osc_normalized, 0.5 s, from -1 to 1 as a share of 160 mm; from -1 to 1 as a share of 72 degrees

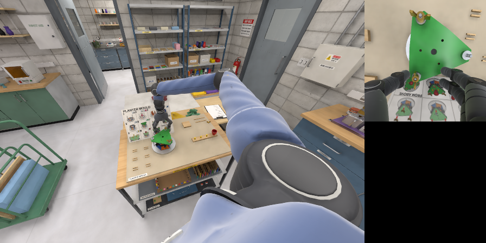R 793 -438 1012, -1 0 -100, 36 93 0, 71, tips 0 -48 176, 15 46 176, -15 46 177. Base. Camera 122 -65 1740, 57 -50 -65, -66 -75 0

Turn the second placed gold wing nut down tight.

[0.093, 0.227, -0.004, 0.000, 0.000, 0.000, 0.08, 0.000, 0.000, 0.000, 0.000, 0.000, 0.000, 0.000, 0.000, 0.000, 0.000, 0.000, 0.000]
